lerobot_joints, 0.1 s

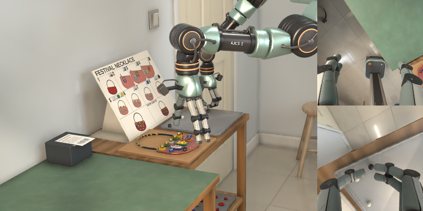R joints -38 53 67 73 -42 -134, 142 -618 28, -1 0 -100, -27 96 0, 17, tips 0 -18 130, 12 15 131, -12 15 131. L joints 41 -11 58 -9 -99 96, 614 134 243, 0 0 -100, 0 -100 0, 126, tips 0 75 145, 12 -74 147, -12 -74 147. Torso joints 945. Base. Camera 1195 1283 699, -38 -88 -29, -91 41 -4
{"right_j1.pos": -38.0, "right_j2.pos": 53.5, "right_j3.pos": 67.1, "right_j4.pos": 72.8, "right_j5.pos": -41.6, "right_j6.pos": -133.6, "right_grip.pos": 13, "right_thumb_x.pos": 0.0, "right_thumb_y.pos": -18.3, "right_thumb_z.pos": 129.8, "right_index_x.pos": 11.5, "right_index_y.pos": 15.4, "right_index_z.pos": 130.7, "right_middle_x.pos": -11.5, "right_middle_y.pos": 15.3, "right_middle_z.pos": 130.9, "left_j1.pos": 41.0, "left_j2.pos": -11.4, "left_j3.pos": 57.9, "left_j4.pos": -8.7, "left_j5.pos": -99.3, "left_j6.pos": 96.1, "left_grip.pos": 100, "left_thumb_x.pos": 0.0, "left_thumb_y.pos": 75.2, "left_thumb_z.pos": 145.4, "left_index_x.pos": 11.5, "left_index_y.pos": -74.1, "left_index_z.pos": 146.5, "left_middle_x.pos": -11.5, "left_middle_y.pos": -74.1, "left_middle_z.pos": 146.5, "t1.pos": 945.0, "forward.pos": 0.0, "left.pos": 0.0, "turn_left.pos": 0.0}

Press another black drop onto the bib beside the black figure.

{"right_j1.pos": -35.6, "right_j2.pos": 51.7, "right_j3.pos": 64.6, "right_j4.pos": 71.9, "right_j5.pos": -42.2, "right_j6.pos": -135.6, "right_grip.pos": 11, "right_thumb_x.pos": 0.0, "right_thumb_y.pos": -17.3, "right_thumb_z.pos": 128.8, "right_index_x.pos": 11.5, "right_index_y.pos": 13.4, "right_index_z.pos": 129.7, "right_middle_x.pos": -11.5, "right_middle_y.pos": 13.3, "right_middle_z.pos": 129.9, "left_j1.pos": 41.0, "left_j2.pos": -11.4, "left_j3.pos": 57.8, "left_j4.pos": -8.7, "left_j5.pos": -99.3, "left_j6.pos": 96.1, "left_grip.pos": 100, "left_thumb_x.pos": 0.0, "left_thumb_y.pos": 75.2, "left_thumb_z.pos": 145.4, "left_index_x.pos": 11.5, "left_index_y.pos": -74.1, "left_index_z.pos": 146.5, "left_middle_x.pos": -11.5, "left_middle_y.pos": -74.1, "left_middle_z.pos": 146.5, "t1.pos": 944.9, "forward.pos": -0.2, "left.pos": -0.1, "turn_left.pos": 0.0}
